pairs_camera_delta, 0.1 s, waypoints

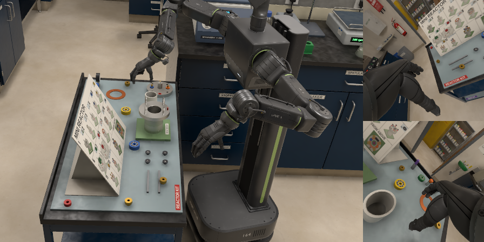R -183 -188 2017, -8 82 57, -97 6 -23, 69, tips 13 -2 105, 20 80 105, 5 80 105, -8 34 56, -18 33 50. L 87 92 1417, -8 82 57, 95 -10 28, 81, tips 13 10 103, 18 -89 104, 3 -90 105, -11 -90 102, -24 -88 86. Base. Camera 1146, 8 -82 -57

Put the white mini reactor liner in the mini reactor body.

R: position x=+20 y=+19 z=-23 grip=+1 thumb thumb_x=+0 thumb_y=+0 thumb_z=+0 index index_x=+0 index_y=+0 index_z=+0 middle middle_x=+0 middle_y=+0 middle_z=+0 little little_x=+1 little_y=+0 little_z=+0 | L: position x=+0 y=-1 z=+0 rotation rx=+0.3 ry=-0.3 rz=+0.2
